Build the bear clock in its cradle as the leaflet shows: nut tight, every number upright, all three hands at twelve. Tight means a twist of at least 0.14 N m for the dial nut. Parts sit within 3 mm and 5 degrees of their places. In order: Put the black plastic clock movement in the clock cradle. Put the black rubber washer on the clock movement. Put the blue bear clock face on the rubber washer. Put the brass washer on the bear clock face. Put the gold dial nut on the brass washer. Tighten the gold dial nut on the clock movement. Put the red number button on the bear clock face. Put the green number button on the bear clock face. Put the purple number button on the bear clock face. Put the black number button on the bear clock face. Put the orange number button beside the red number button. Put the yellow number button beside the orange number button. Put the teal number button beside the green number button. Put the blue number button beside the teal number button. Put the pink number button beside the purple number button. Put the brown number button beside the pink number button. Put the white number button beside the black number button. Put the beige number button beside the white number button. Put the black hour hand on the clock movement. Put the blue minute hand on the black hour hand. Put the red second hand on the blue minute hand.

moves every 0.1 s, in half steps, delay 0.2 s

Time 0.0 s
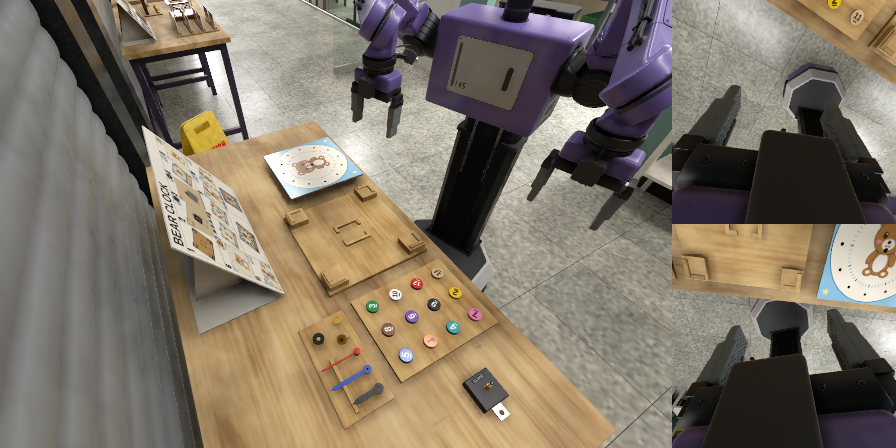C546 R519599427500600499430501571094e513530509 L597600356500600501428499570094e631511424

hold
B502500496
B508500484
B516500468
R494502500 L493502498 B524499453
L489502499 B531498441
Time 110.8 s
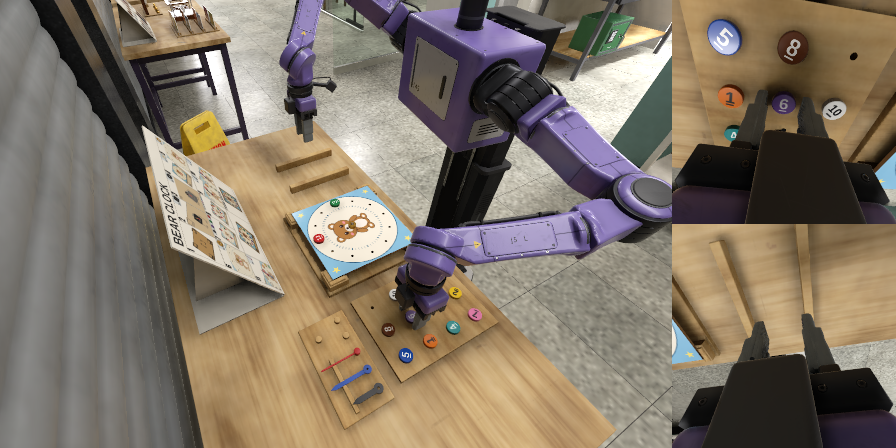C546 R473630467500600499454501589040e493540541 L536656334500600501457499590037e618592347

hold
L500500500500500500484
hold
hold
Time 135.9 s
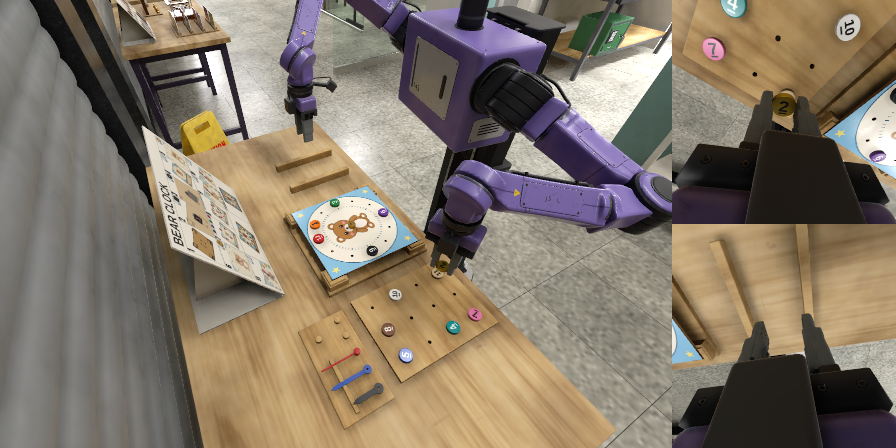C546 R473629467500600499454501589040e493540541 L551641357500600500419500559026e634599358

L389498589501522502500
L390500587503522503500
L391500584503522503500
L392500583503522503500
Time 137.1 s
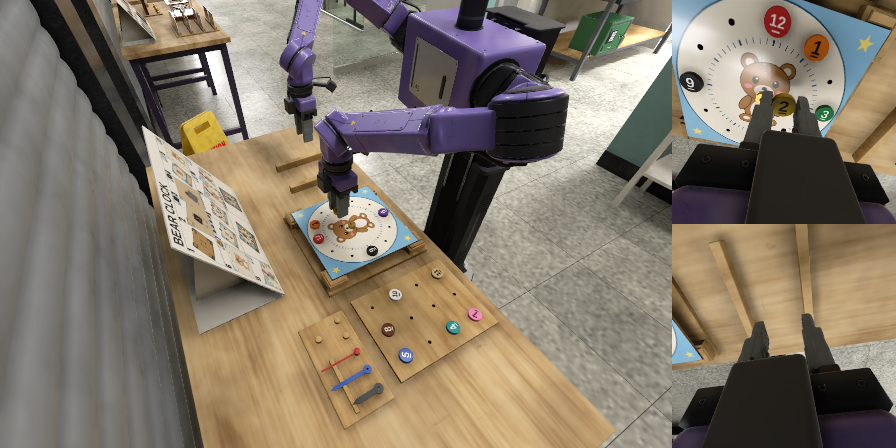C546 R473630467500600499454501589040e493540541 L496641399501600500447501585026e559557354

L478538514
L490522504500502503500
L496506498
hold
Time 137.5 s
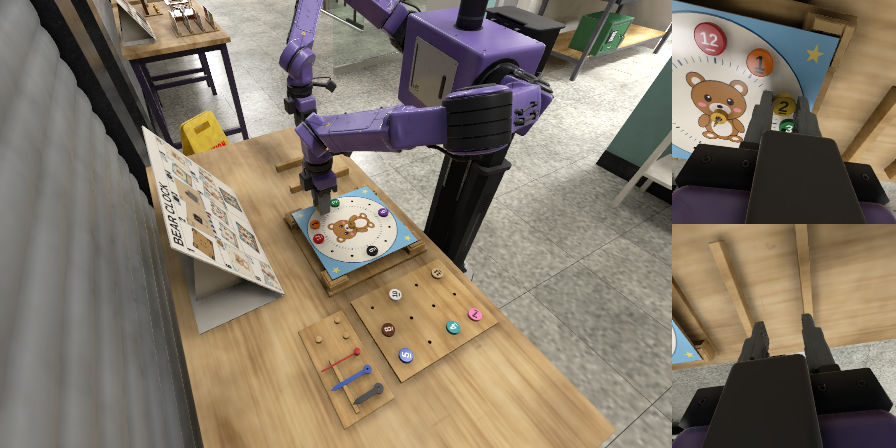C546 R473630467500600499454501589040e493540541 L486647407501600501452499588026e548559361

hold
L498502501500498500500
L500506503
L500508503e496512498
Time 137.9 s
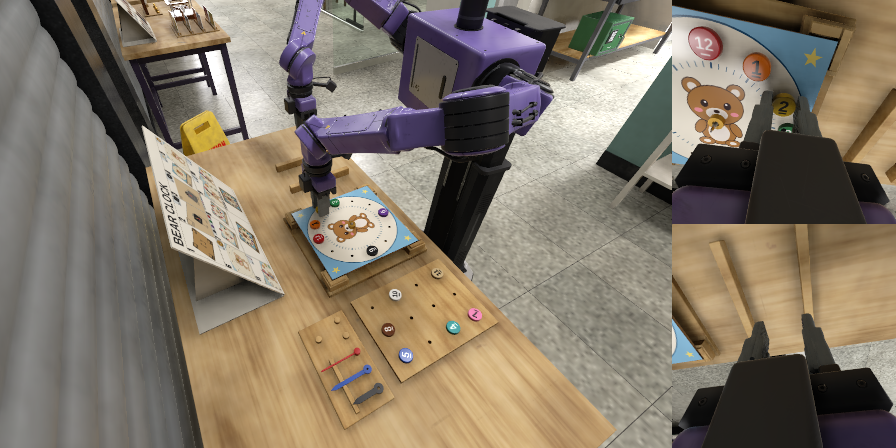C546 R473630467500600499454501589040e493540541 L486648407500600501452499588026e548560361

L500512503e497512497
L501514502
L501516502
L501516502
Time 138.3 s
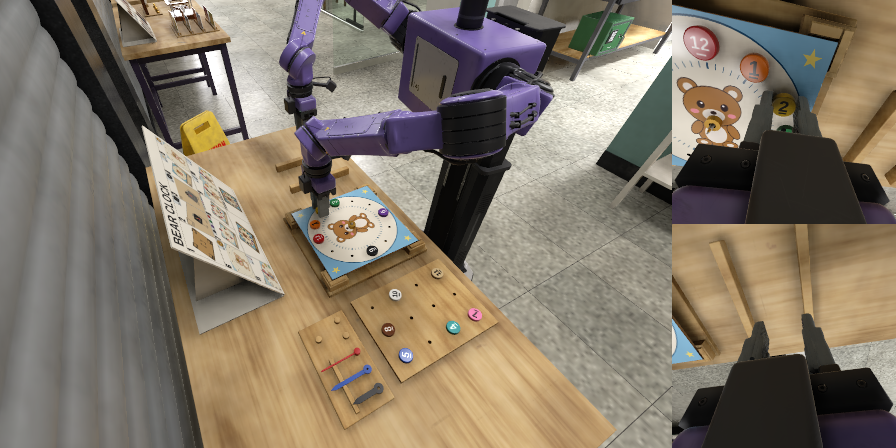C546 R473629467500600499454501589040e493540541 L486650407500600501452499588026e547561361

hold
L501512502
L499500498
hold
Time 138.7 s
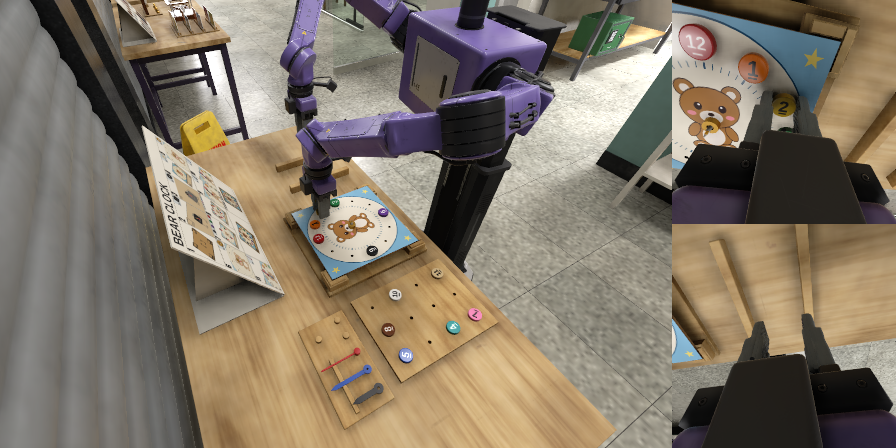C546 R473629467500600499454501589040e493540541 L486651408500600501452499587027e547561361

hold
hold
L500500500498500501515
L500500500498500501511
hold
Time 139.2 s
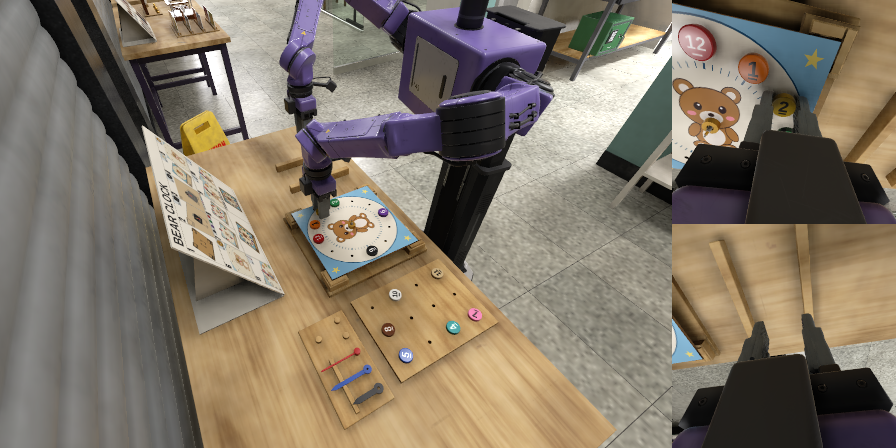C546 R473630467500600499454501589040e493540541 L486651408500600502452499587026e547561361

hold
L500494500
L502472499
L508450493
L528446471500498500500e544476475
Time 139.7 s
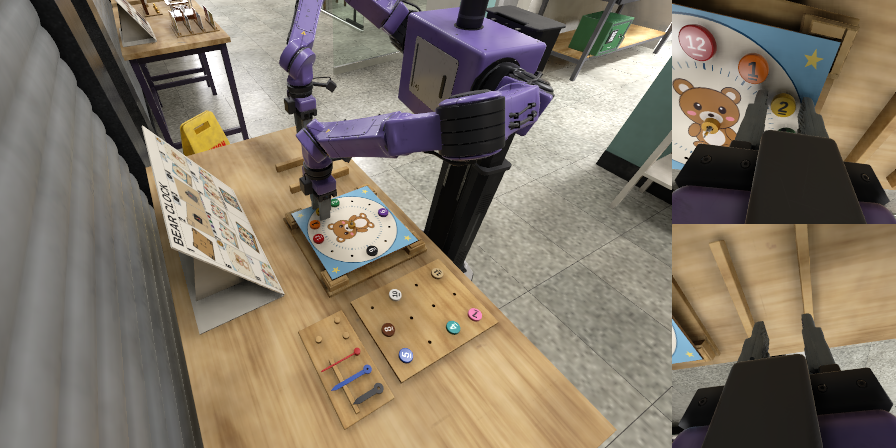C546 R473630467500600499454501589040e493540541 L486651408500600501452499588037e547561361

L551458443502496499500e571488454
L573478416502494499500e595504439
L587490398502492499500e615512434
L594498392499490498500e628522437
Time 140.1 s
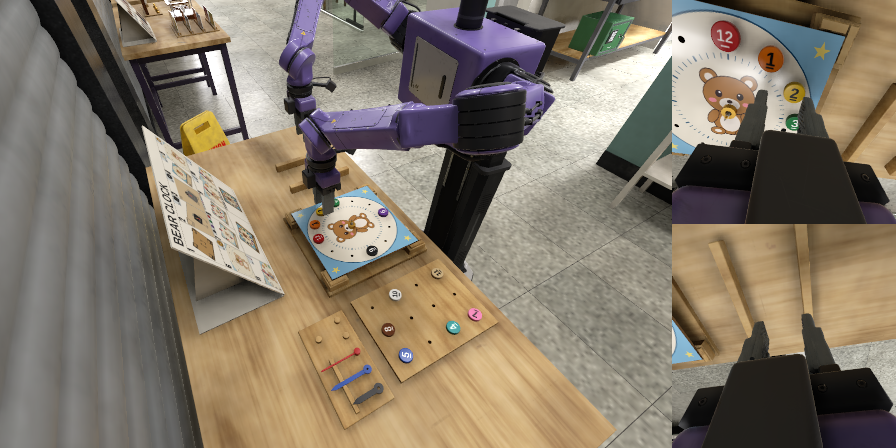C546 R473630467500600499454501589040e493540541 L490643404500600501451499587037e553557357

L597500392499490498500e636534446
L597498395499490498500e642548456
L597498395499492498500
L595500393499492498500
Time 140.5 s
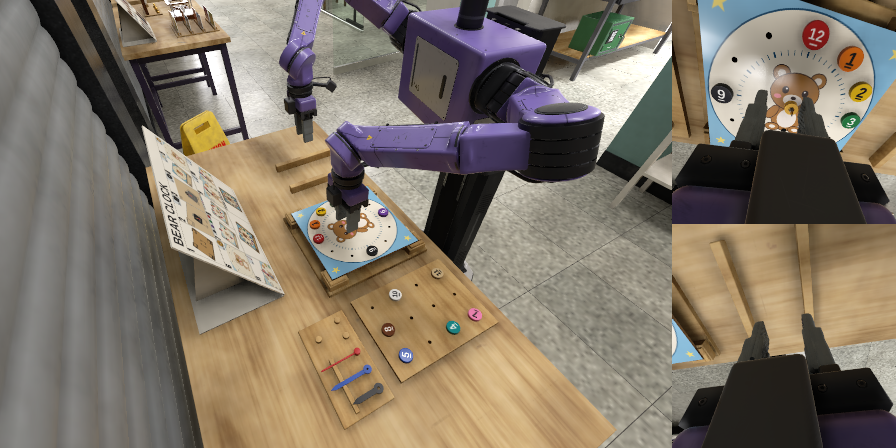C546 R473630467500600499454501589040e493540541 L505641386499600501446498584037e575561346

L594502392500490497500
L593502390500490497500
L593502390499490498500
L594504392497492497500e613602539
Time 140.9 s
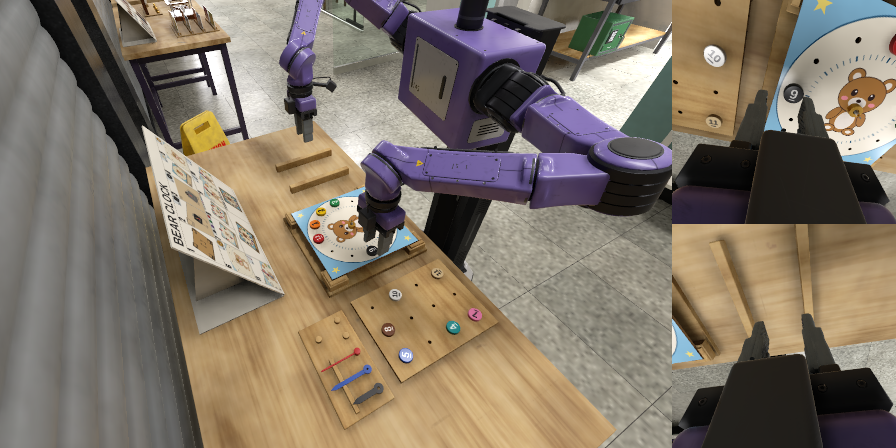C546 R473630467500600499454501589040e493540541 L521641368499600502442498581037e600573342

L595504393497490497500e596586546
L596506391497490497500
L594508392499490498500
L585520400499492498500
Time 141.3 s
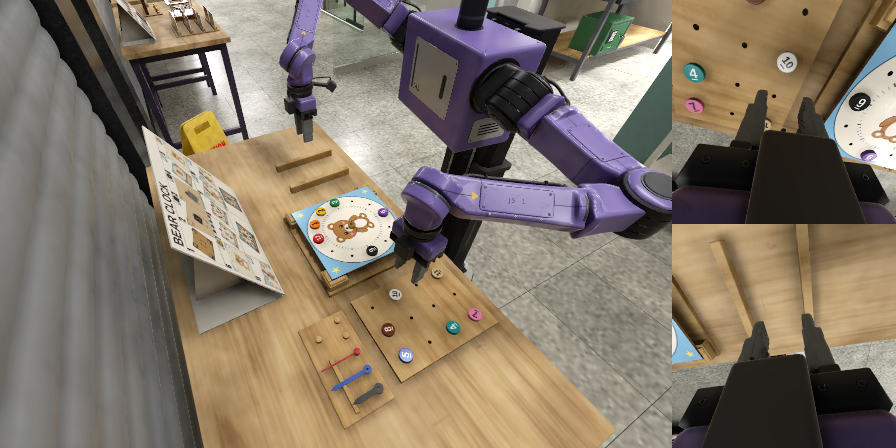C546 R473629467500600499454501589040e493540541 L536641350499600502438498578037e621591348

L573536416500494497500
L552552441
L534558466497498497500e514532522
L517544486
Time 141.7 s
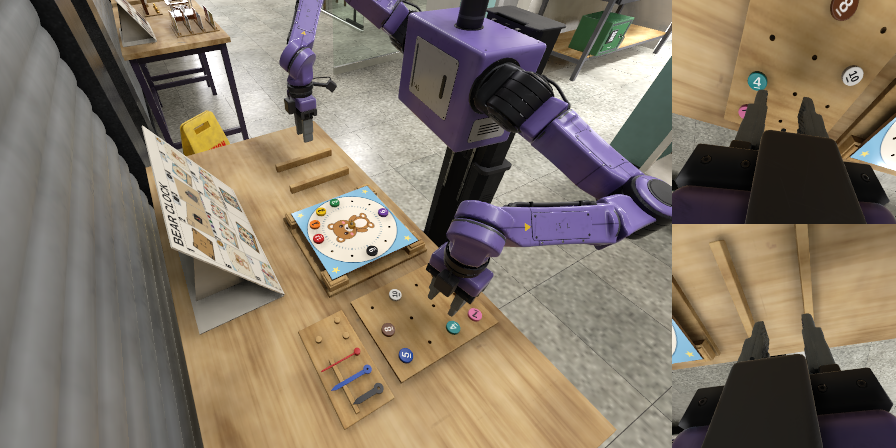C546 R473630467500600499454501589040e493540541 L551644333499600502434498575037e631600356

hold
hold
hold
hold
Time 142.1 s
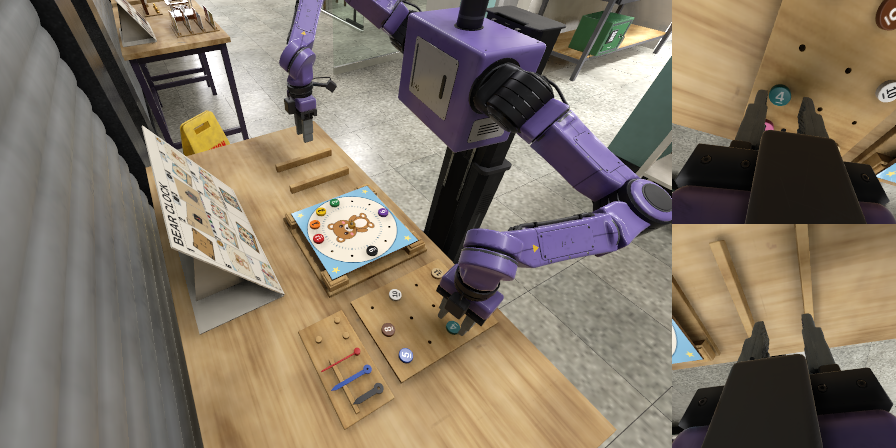C546 R473630467500600499454501589040e493540541 L555652329500600501433499575037e633604359

L502512499
L503522497
L503530497
L504528499
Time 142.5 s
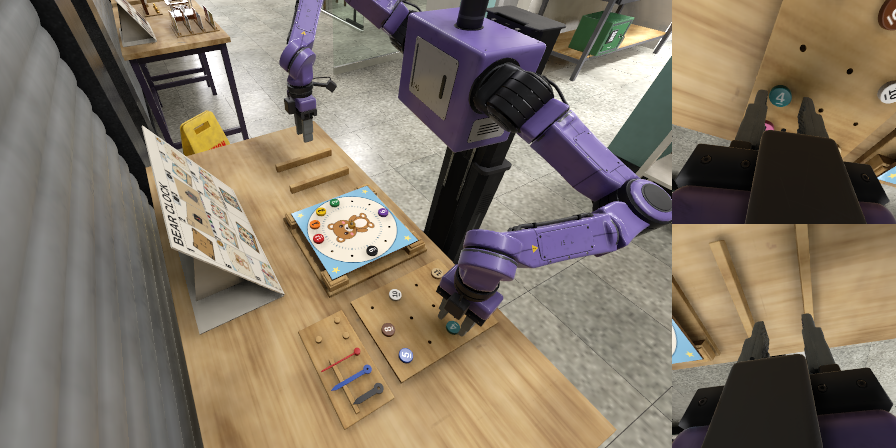C546 R473630467500600499454501589040e493540541 L555653328500600501433499575037e633604359

L504518499
hold
hold
hold
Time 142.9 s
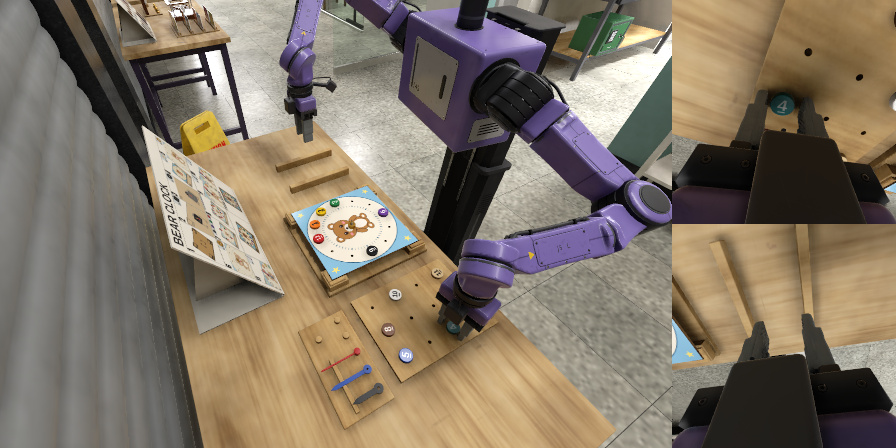C546 R473630467500600499454501589040e493540541 L556657328500600501433499575037e633605360

L500500500500500500484
hold
hold
hold
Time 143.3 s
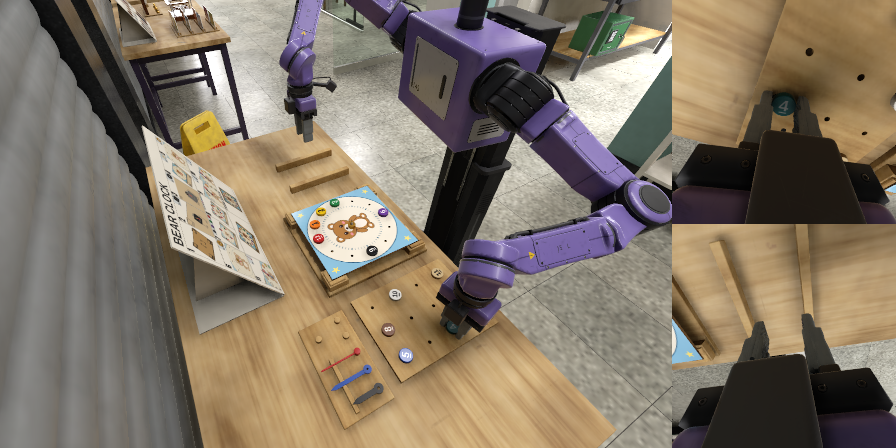C546 R473630467500600499454501589040e493540541 L556657328500600501433499575027e633605360

L500496500
L501476502500500500490
L503452503
L499428508e501480492
L491420521e497476487
L476428545502504499500
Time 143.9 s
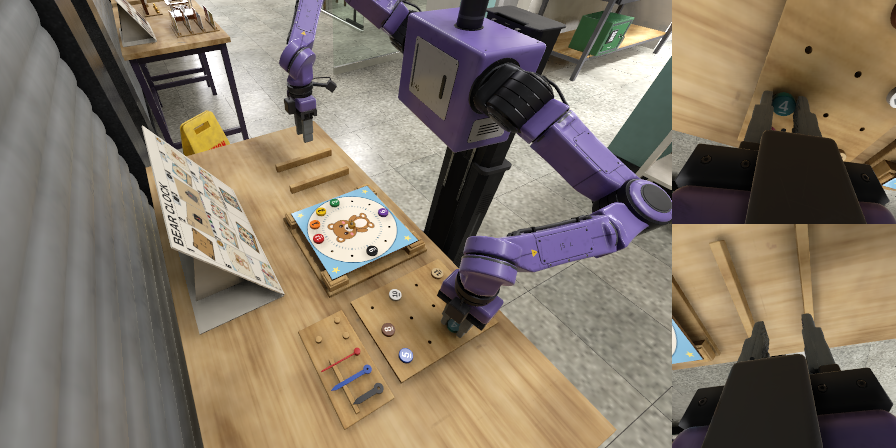C546 R473630467500600499454501589040e493540541 L556654328500600501433499575026e634604360

L461444574502506499500
L448468598502508499500
L441488612500508500500
L438500618501510502500e457466466
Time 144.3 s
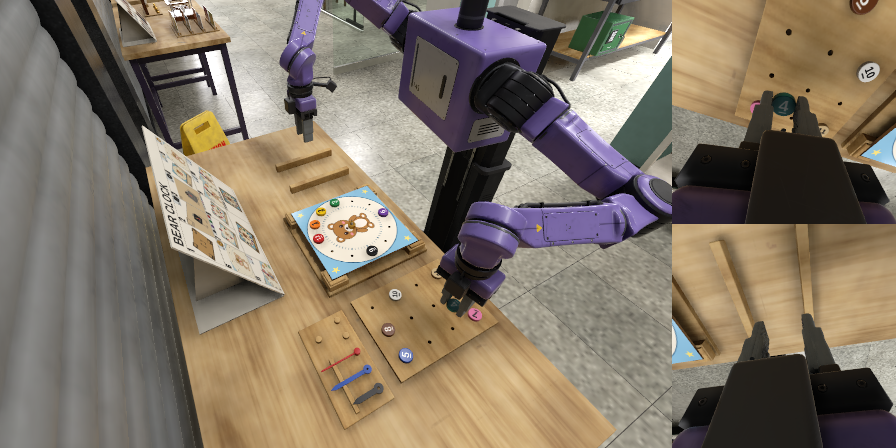C546 R473630467500600499454501589040e493540541 L553642335500600501435499576026e633600357

L438502618501510502500e446462462
L436500619503510500500e428450457
L435498617503508500500
L435498617501508502500
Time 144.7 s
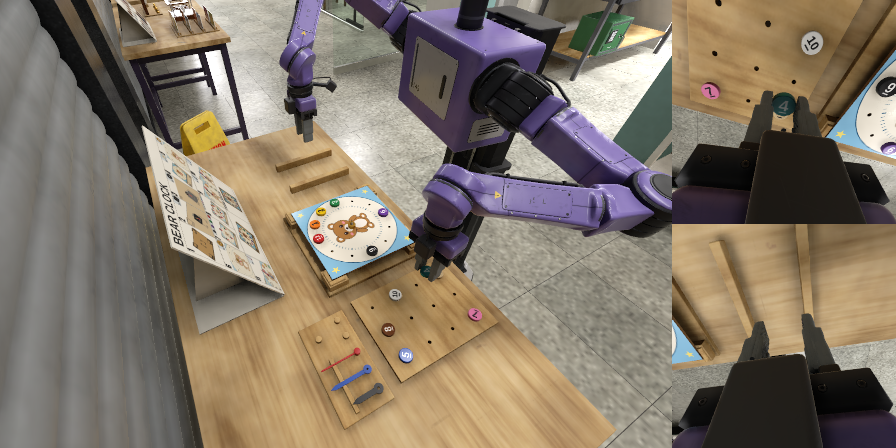C546 R473630467500600499454501589040e493540541 L543640354500600500439500579026e626593351

L435498617501508502500
L438496618501510502500
L439498619501510502500
L439498619503510503500
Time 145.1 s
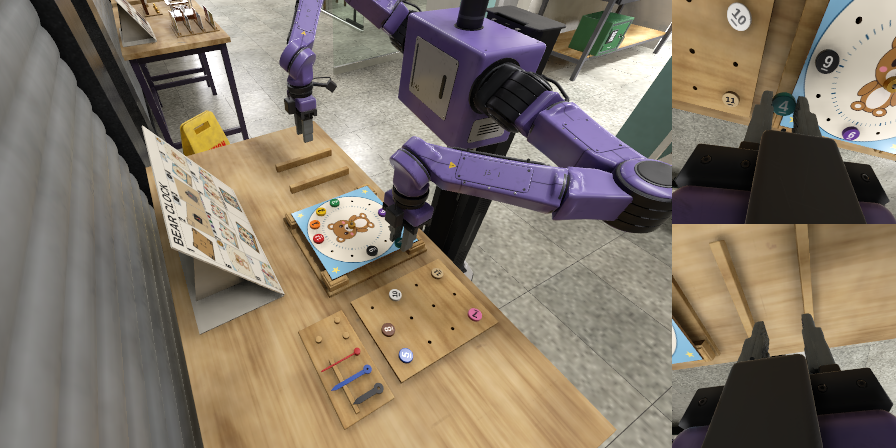C546 R473630467500600499454501589040e493540541 L531640373501600500443500582026e609580343

L439500619503508503500e357428524
L436500619503508503500e357442537
L436502619501508502500e358452549
L438510615501508502500e367464557
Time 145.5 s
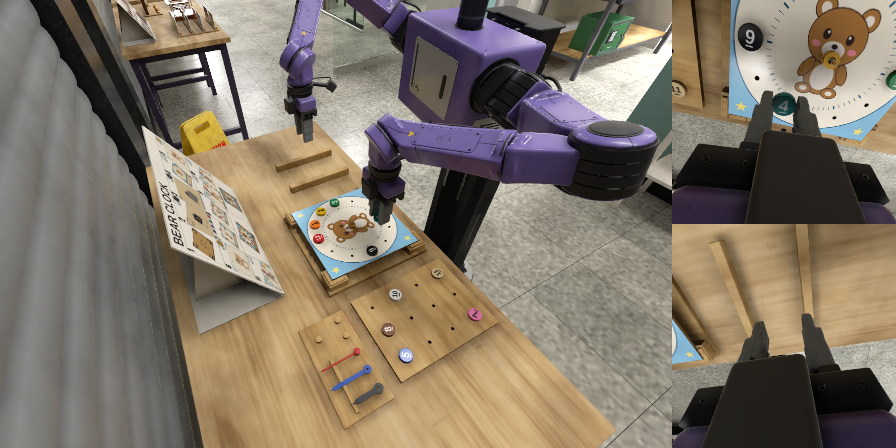C546 R473630467500600499454501589040e493540541 L521640393501600500447500585026e585563344

L444520604503508500500e384482558
L459536578
L471544549
L486536523
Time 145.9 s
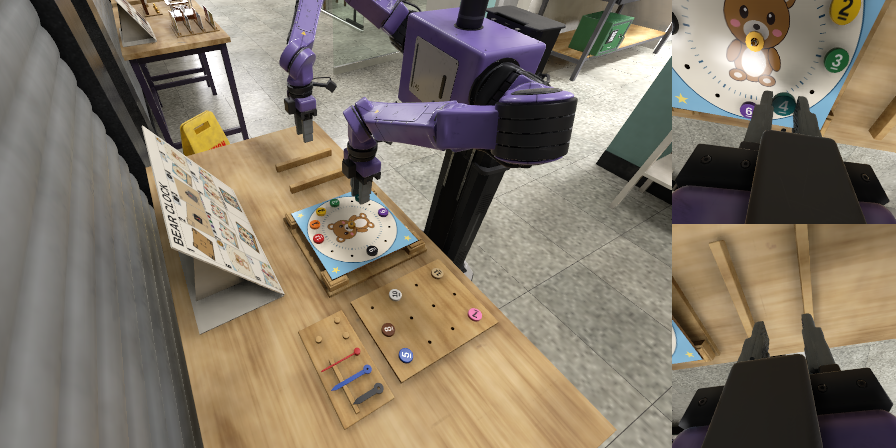C546 R473630467500600499454501589040e493540541 L511641413501600500451501587026e561556353

hold
hold
hold
hold
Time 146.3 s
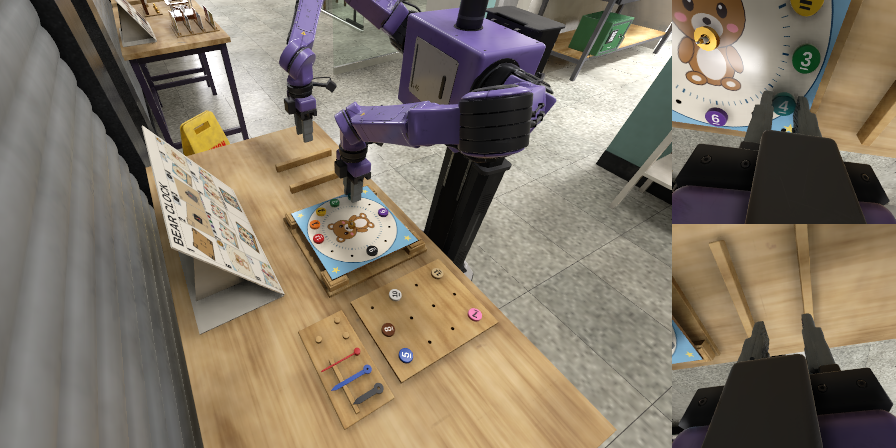C546 R473630467500600499454501589040e493540541 L507647419501600501452499588026e553558357

L497504500
L497506500
L499510498
L502514499
L502518499
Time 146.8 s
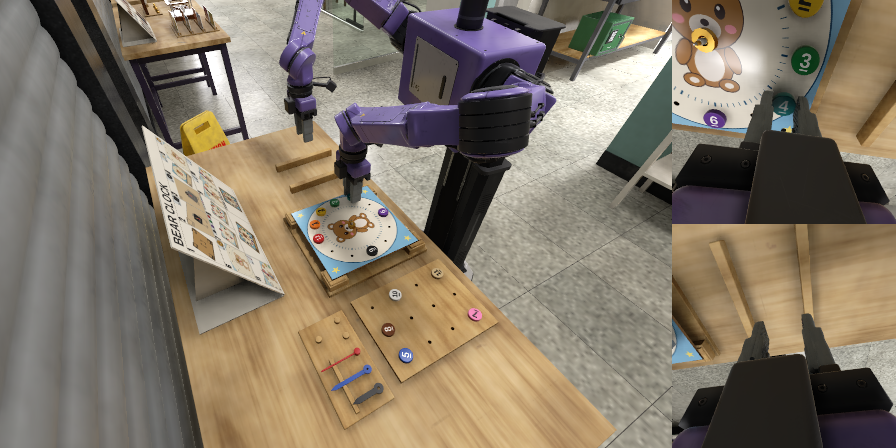C546 R473630467500600499454501589040e493540541 L507648419501600501452499588026e553558357

L501520502
L501514502
hold
L501506502500500500500
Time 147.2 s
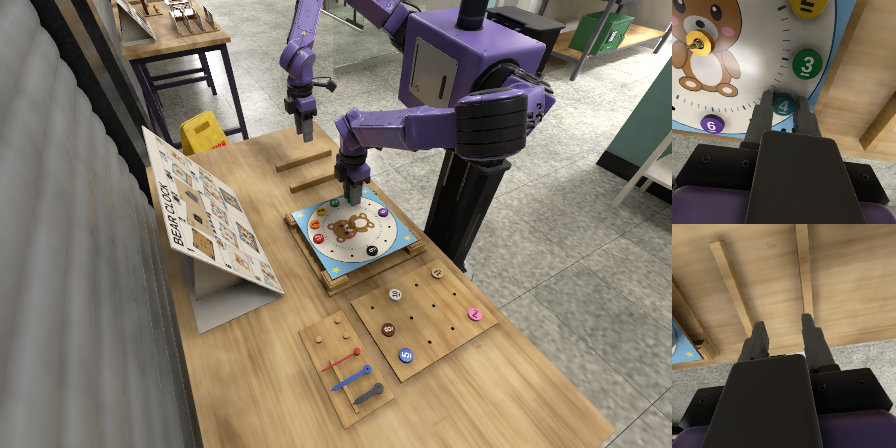C546 R473630467500600499454501589040e493540541 L507650419501600501452499588026e552559358

L501504502
L501502502
hold
hold
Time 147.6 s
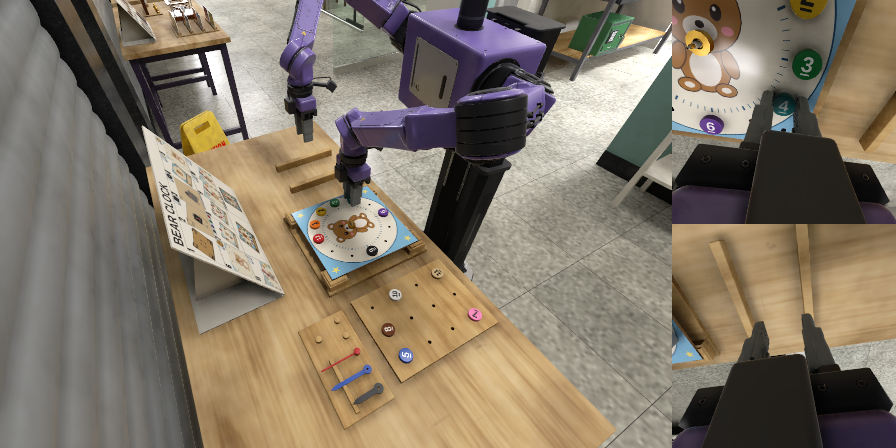C546 R473630467500600499454501589040e493540541 L507650419500600501452499588026e552559358

L501502502500500500515
L501502502500500500511
hold
hold
L500496500
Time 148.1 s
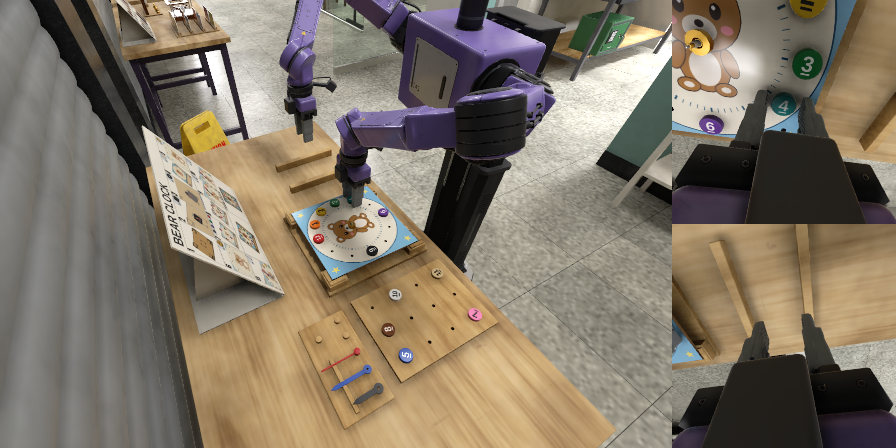C546 R473630467500600499454501589040e493540541 L507651419500600501452499588037e552559358

L500476500e509496495
L500456494500502500500
L505448469500506500500
L514456437500510500500
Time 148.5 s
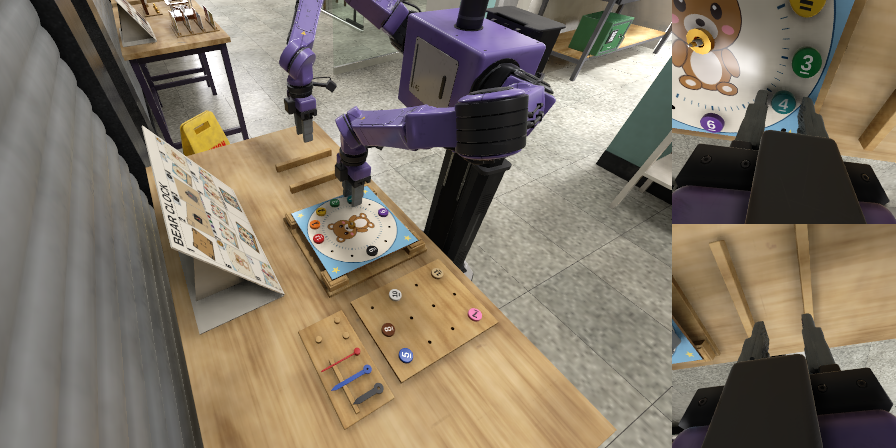C546 R473630467500600499454501589040e493540541 L507649419500600501452499588037e552559358

L521474405500516500500e589516447
L525488386500520500500e603532442
L526498374500524500500e609542448
L526500371499526498500e611544457
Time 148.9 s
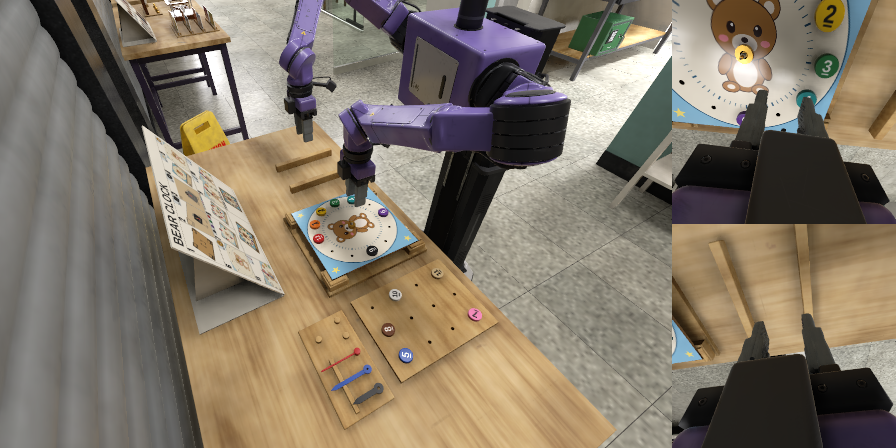C546 R473629467500600499454501589040e493540541 L509642408500600501458499591037e562557352

L528500370499526498500
L528500370499526498500
L529500369499526498500
L531502367499526498500
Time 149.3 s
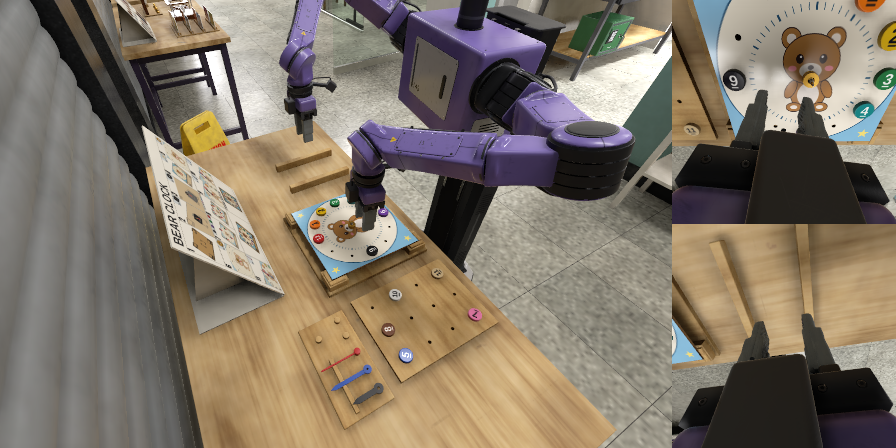C546 R473630467500600499454501589040e493540541 L513641389500600502470498596037e582565344

L530502370497526500500
L529500372497526500500
L528500370497526500500
L527500366499526498500
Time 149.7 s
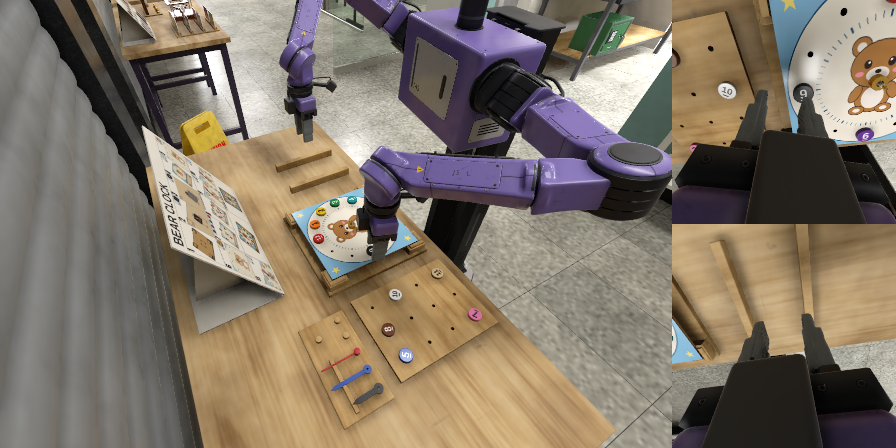C546 R473630467500600499454501589040e493540541 L519641364500600502487498599037e598573342

L528502364499526498500
L528504364499526498500
L528508367497526500500
L527512373497526500500
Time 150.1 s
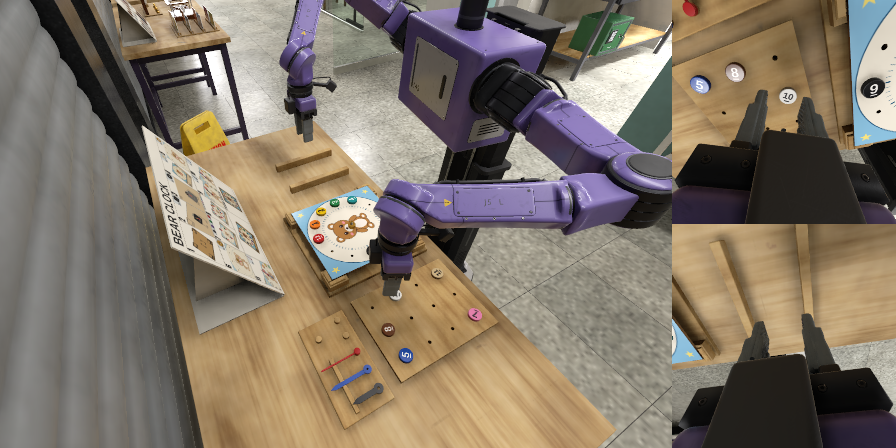C546 R473630467500600499454501589040e493540541 L524641342500600502503498600037e607578343

L527524384497522500500
L524538402499516498500
L516552433
L508556461
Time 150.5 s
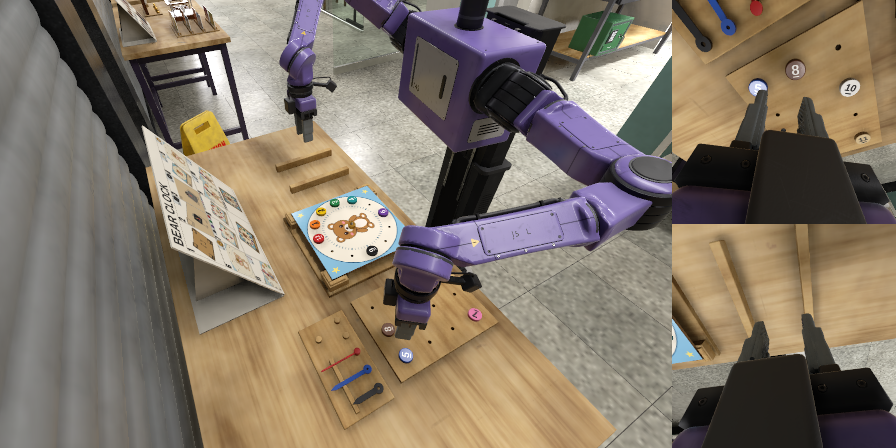C546 R473630467500600499454501589040e493540541 L529644321501600501517499599037e609579343

L503540482
hold
hold
L500500500498500501500
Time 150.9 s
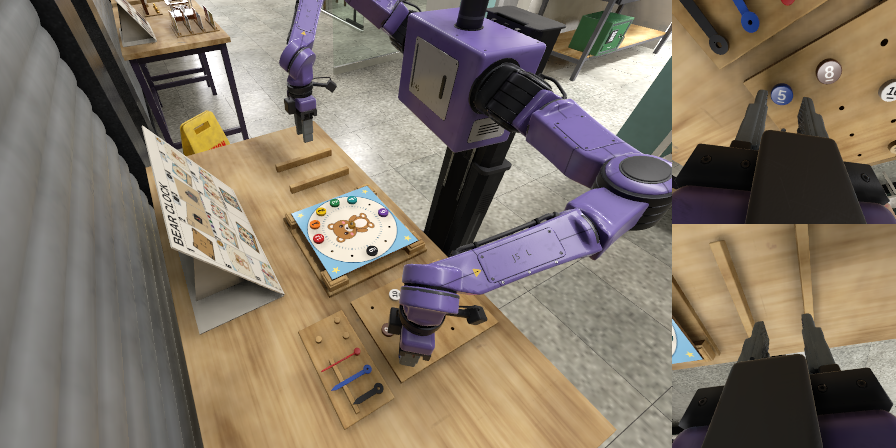C546 R473630467500600499454501589040e493540541 L530652314501600501519498598037e606579343

hold
hold
hold
L500510500
L500518500
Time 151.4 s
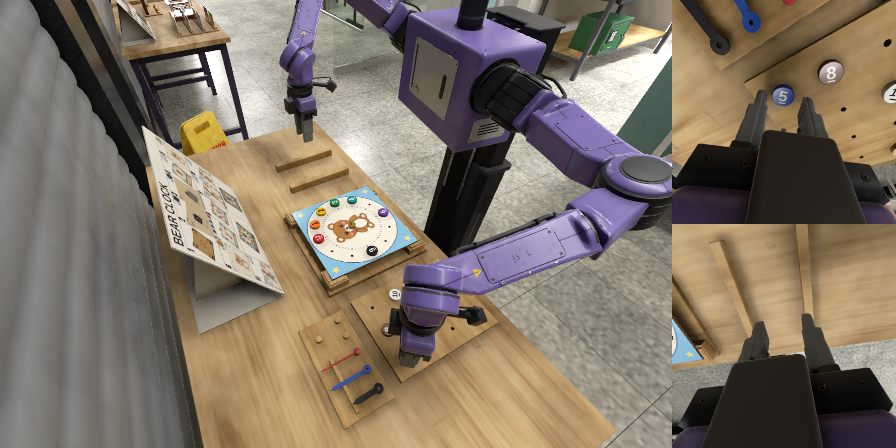C546 R473630467500600499454501589040e493540541 L530652314501600501520499598037e606579343

L500526500
L499526498
L499518498
hold
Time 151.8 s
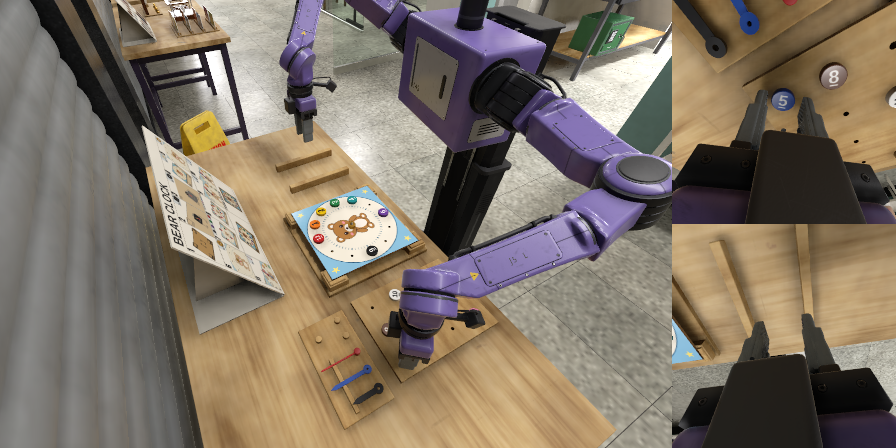C546 R473630467500600499454501589040e493540541 L530656314501600501519499598037e606579343

hold
L501500502
hold
hold
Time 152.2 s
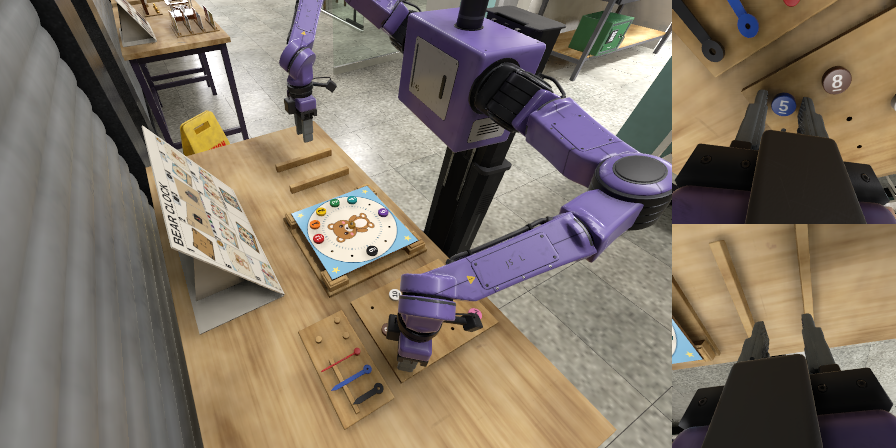C546 R473630467500600499454501589040e493540541 L530657314501600501520499598037e605578342

L500500500500500500484
hold
hold
hold
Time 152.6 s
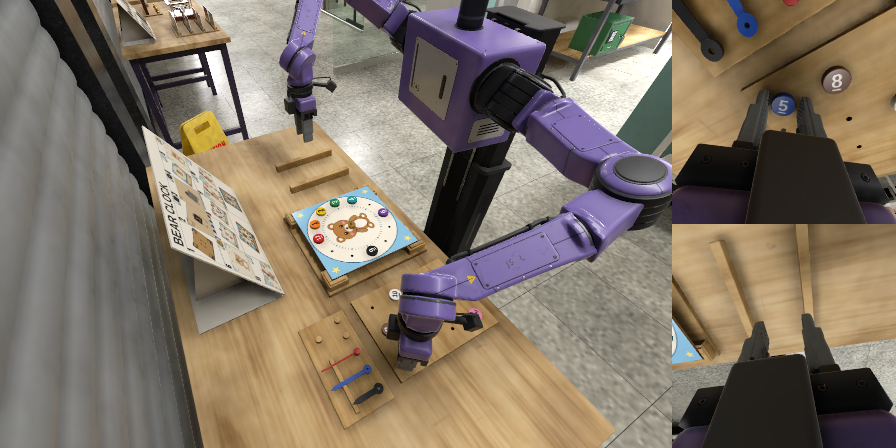C546 R473630467500600499454501589040e493540541 L530657314501600501520499598027e605578342

L500486500
L500464500
L497440505500500500490
L497426515
L495426536500496500500
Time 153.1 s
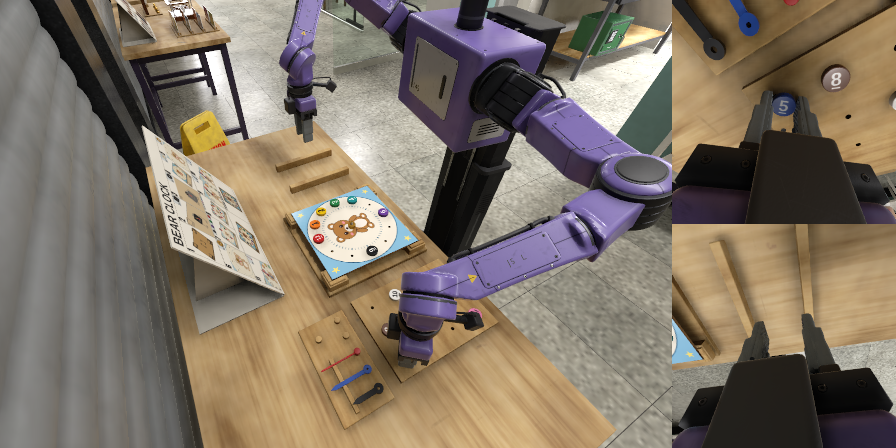C546 R473630467500600499454501589040e493540541 L530655314501600501519499598026e606579343

L493438565502488499500
L491456593502480499500
L489476615502474499500
L487490628500474500500
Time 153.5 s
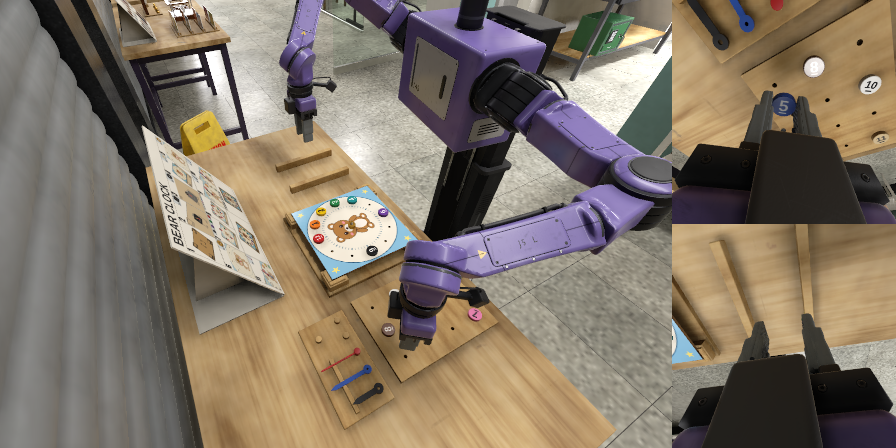C546 R473630467500600499454501589040e493540541 L529643319500600500517500599026e609580343

L488498635502474499500
L486500639502474499500
L484500641503472500500
L486502639503472500500
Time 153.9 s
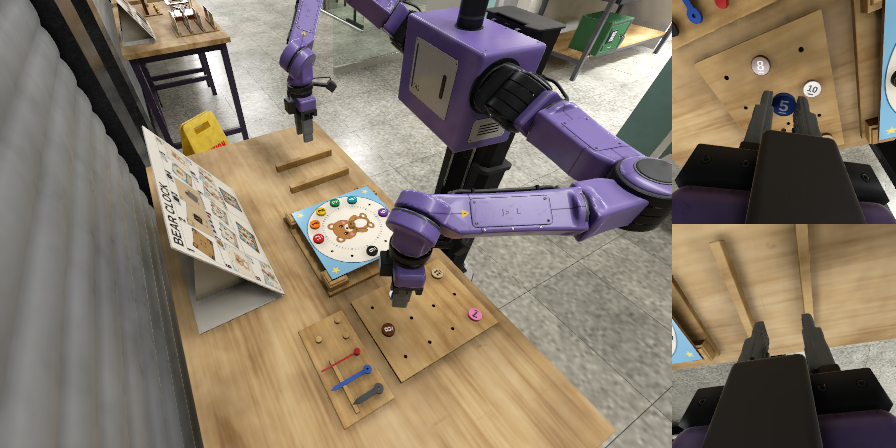C546 R473630467500600499454501589040e493540541 L527640339500600500502500600026e610580344

L487502638503472500500
L489502634502474499500e445468492
L489500631502474499500
L488500630503474500500
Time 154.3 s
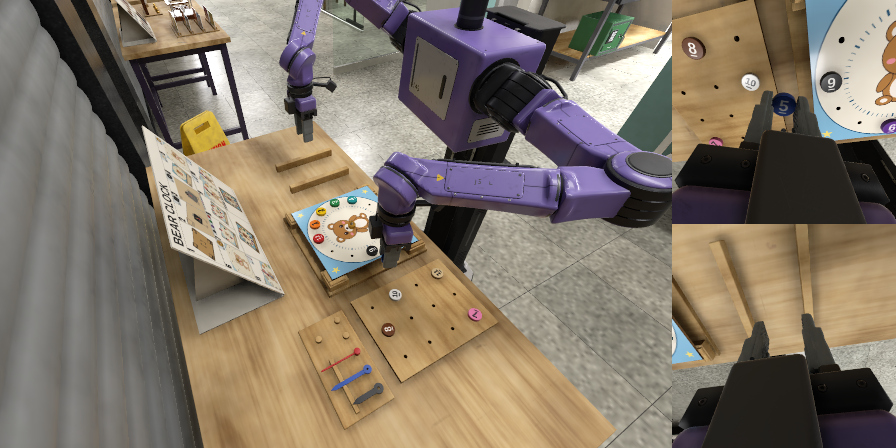C546 R473630467500600499454501589040e493540541 L524640362500600500486500599026e605577343

L489500631501472502500
L491500633501472502500
L492500634501472502500e394448521
L491506630503474500500e389456528
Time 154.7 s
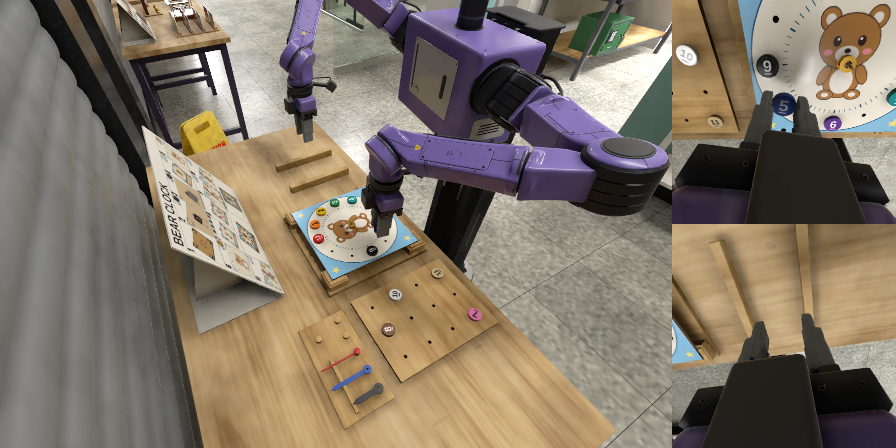C546 R473630467500600499454501589040e493540541 L522640384501600500471500596026e593569342

L493518623503478500500
L494532600503484500500
L497546569503490500500
L497542539
